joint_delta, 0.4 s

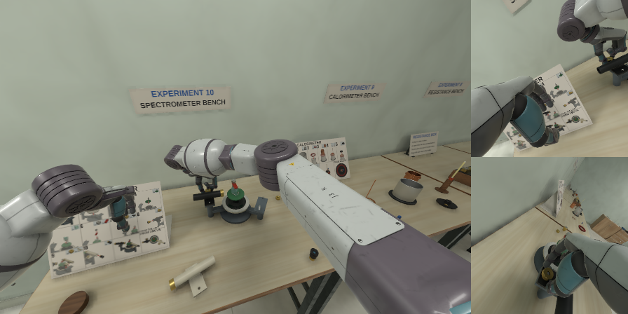R joints 98 1 -104 56 72 -105 139, 802 36 1004, -2 0 -100, 10 -100 0, 11, tips 10 36 153, 36 82 155, 9 54 95. L joints 45 58 -28 133 41 -100 61, 563 297 1117, 0 -1 -100, -96 -26 0, 52, tips 21 -22 153, 33 -94 154, 9 -95 154. Torso joints 549. Base. Head -9 29. Camera 144 -14 1556, 87 -13 -48, -15 -99 0

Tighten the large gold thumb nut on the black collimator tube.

R500500500501500500501489t501515499i501485497m500500500 L500500500500500500500501t500501500m500499500 B500500500 E500500
